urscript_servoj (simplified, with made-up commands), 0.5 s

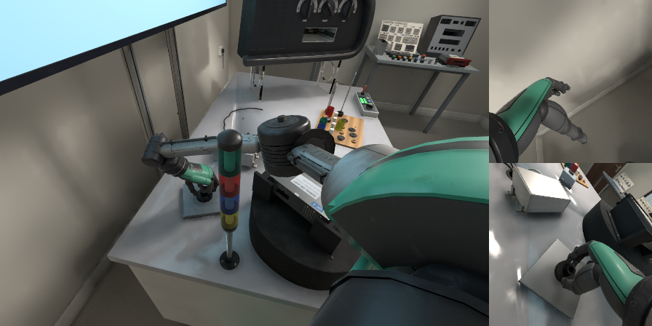R joints 74 30 -92 62 59 -103 147, 527 -294 803, -1 0 -100, -37 -93 0, 29, tips 15 25 125, 23 69 125, 6 69 125, -10 40 66, -21 39 59. L joints 16 46 -23 124 14 -96 68, 450 280 888, -1 0 -100, -82 -57 1, 96, tips 15 12 123, 21 -106 124, 4 -106 125, -13 -107 122, -28 -104 102. Torso joints 286. Base. Head -42 38. Camera 100 -58 1349, 53 -53 -66, -67 -74 5
right: servoj([1.2861, 0.5265, -1.5979, 1.0907, 1.0347, -1.7933, 2.5683])
right: rq_move(177)
right: set_thumb([0.015, 0.025, 0.125])
right: set_index([0.023, 0.069, 0.125])
right: set_middle([0.006, 0.069, 0.125])
right: set_ring([-0.010, 0.040, 0.066])
right: set_little([-0.021, 0.039, 0.059])
left: servoj([0.2743, 0.8000, -0.3962, 2.1568, 0.2417, -1.6747, 1.1846])
left: rq_move(0)
left: set_thumb([0.015, 0.012, 0.123])
left: set_index([0.021, -0.106, 0.124])
left: set_middle([0.004, -0.106, 0.125])
left: set_ring([-0.013, -0.107, 0.122])
left: set_little([-0.028, -0.104, 0.102])
set_torso([0.286])
set_base([0.000, 0.000, 0.0000])
set_head([-0.7321, 0.6615])

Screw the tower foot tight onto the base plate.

right: servoj([1.3880, 0.8254, -1.8166, 1.6060, 0.7484, -1.4118, 2.0679])
right: rq_move(178)
right: set_middle([0.006, 0.070, 0.126])
right: set_little([-0.021, 0.039, 0.060])
left: servoj([0.2770, 0.8005, -0.3942, 2.1593, 0.2440, -1.6783, 1.1834])
set_torso([0.285])
